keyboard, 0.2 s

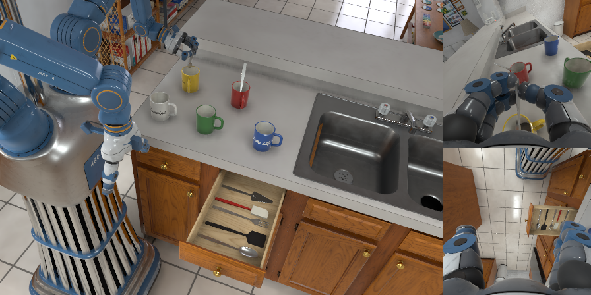R -177 689 609, 0 100 0, 34 0 94, 115, tips 0 -72 116, 15 70 117, -15 70 117. L -55 866 1395, 91 31 -27, -36 26 -90, 0, tips 0 12 107, 15 -9 112, -15 -9 111. Camera 1975, 5 71 70, 100 -7 0

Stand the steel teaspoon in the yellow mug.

L> f4 index 0 0 -1
